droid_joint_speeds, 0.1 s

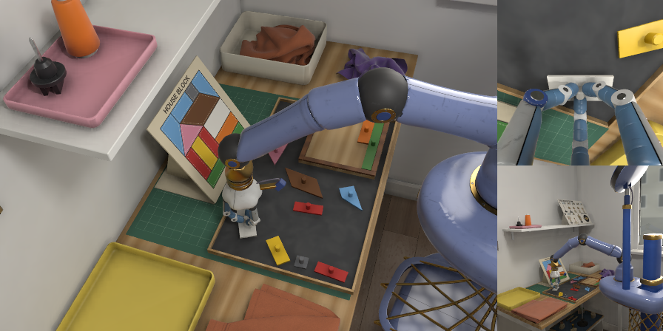R joints -33 60 -10 69 10 52 -76, 577 273 42, 0 0 -100, -13 99 0, 7, tips 0 -11 146, 10 6 147, -11 6 146. Torso joints 528. Base. Camera 134 822 1092, 38 -51 -77, -85 -52 -8

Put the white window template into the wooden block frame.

[0.01, -0.22, 0.00, 0.13, -0.03, 0.09, -0.01, 1.00, 0.000, 0.000, 0.000, 0.000, 0.000, 0.000, 0.000, 0.000, 0.000, 0.000, 0.000, 0.000, 0.00]
